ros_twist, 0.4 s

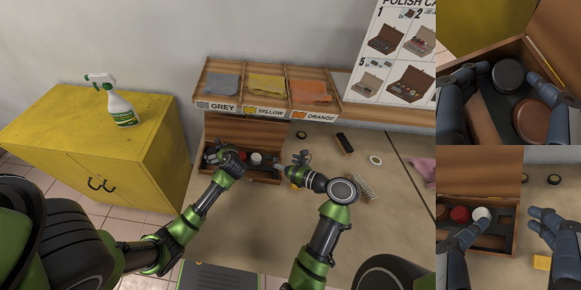R 502 -205 944, 81 14 -58, 17 -99 0, 58, tips 0 -38 145, 12 37 147, -12 37 147. L 562 101 845, 41 62 -67, 84 -55 0, 55, tips 0 36 145, 12 -36 147, -12 -37 146. Base. Camera 105 10 1531, 59 9 -80, 14 -99 0

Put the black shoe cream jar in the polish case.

right_twist: {linear: {x: 0.000, y: 0.000, z: 0.000}, angular: {x: 0.00, y: 0.00, z: 0.00}}
right_gripper: {position: 0.058}
right_thumb: {thumb_x: 0.000, thumb_y: 0.000, thumb_z: 0.000}
right_index: {index_x: 0.000, index_y: 0.000, index_z: 0.000}
right_middle: {middle_x: 0.000, middle_y: 0.000, middle_z: 0.000}
left_twist: {linear: {x: 0.001, y: -0.002, z: 0.049}, angular: {x: 0.00, y: 0.00, z: 0.00}}
left_gripper: {position: 0.056}
left_thumb: {thumb_x: 0.000, thumb_y: 0.000, thumb_z: 0.000}
left_index: {index_x: 0.000, index_y: 0.000, index_z: 0.000}
left_middle: {middle_x: 0.000, middle_y: 0.004, middle_z: 0.000}
cmd_vel: {linear: {x: 0.000, y: 0.000}, angular: {z: 0.000}}
